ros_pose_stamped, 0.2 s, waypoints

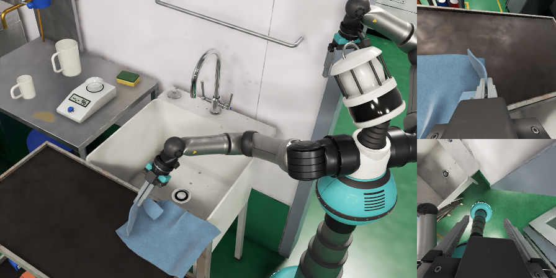R 334 -61 1287, 0 0 -100, 0 -100 0, 80. L 201 636 952, -18 57 -80, 76 60 25, 3. Camera -708 677 2072, 70 -21 -68, -24 -97 4
right_pose: {position: {x: 0.3335, y: -0.0608, z: 1.2871}, orientation: {x: -1.000, y: 0.001, z: -0.001, w: 0.001}}
right_gripper: {position: 0.0800}
left_pose: {position: {x: 0.2010, y: 0.6357, z: 0.9518}, orientation: {x: -0.382, y: -0.869, z: -0.236, w: 0.206}}
left_gripper: {position: 0.0034}

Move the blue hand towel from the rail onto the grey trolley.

right_pose: {position: {x: 0.3338, y: -0.0607, z: 1.2870}, orientation: {x: -1.000, y: 0.001, z: -0.001, w: 0.000}}
left_pose: {position: {x: 0.2155, y: 0.6574, z: 0.9388}, orientation: {x: -0.368, y: -0.875, z: -0.240, w: 0.203}}
left_gripper: {position: 0.0000}
